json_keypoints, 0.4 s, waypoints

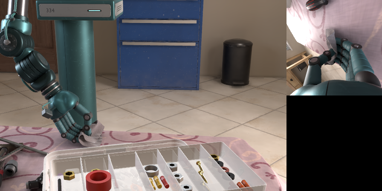R 616 176 445, 7 61 -79, -8 -79 -61, 0, tips 0 -6 142, 35 6 145, 12 8 146, -12 8 146, -35 6 145. Camera 1595 415 886, -95 -6 -31, -7 100 0
{"arm": {"points": [607.7, 103.6, 539.6, 616.4, 184.3, 450.7, 614.7, 168.6, 438.5], "thumb": [0.0, -6.2, 141.9], "index": [34.5, 6.1, 145.4], "middle": [11.5, 7.9, 145.8], "ring": [-11.5, 7.8, 145.8], "little": [-34.5, 5.5, 145.1]}}

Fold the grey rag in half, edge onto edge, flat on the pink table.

{"arm": {"points": [607.1, 98.8, 540.2, 615.8, 179.0, 450.7, 614.1, 163.1, 438.6], "thumb": [0.0, -3.6, 140.8], "index": [34.5, 6.0, 145.5], "middle": [11.5, 6.6, 145.5], "ring": [-11.5, 6.2, 145.5], "little": [-34.5, 6.3, 145.2]}}
